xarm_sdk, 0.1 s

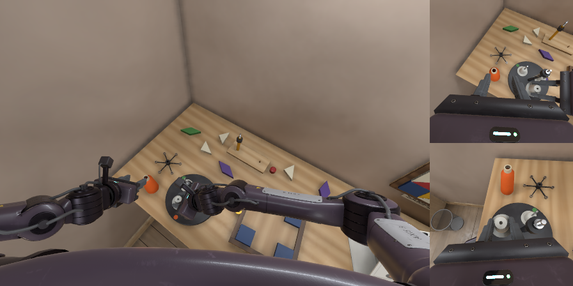R 354 158 117, 21 61 -77, 95 -32 0, 33. L 372 288 228, 64 -9 -77, -14 -99 0, 47. Base. Camera 126 9 830, 57 5 -82, 8 -100 0
right.set_servo_cartesian([354.4, 157.6, 117.2, 179.9, -39.9, 71.4])
right.set_gripper_position(254)
left.set_servo_cartesian([372.4, 288.3, 227.7, -179.9, -39.9, -8.0])
left.set_gripper_position(366)
base.move(0.0, 0.0, 0.0)

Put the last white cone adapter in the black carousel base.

right.set_servo_cartesian([355.2, 158.6, 111.6, 179.9, -39.9, 71.4])
right.set_gripper_position(1)
left.set_servo_cartesian([372.4, 288.6, 227.5, -179.9, -39.9, -8.0])
base.move(0.0, -0.1, 0.0)
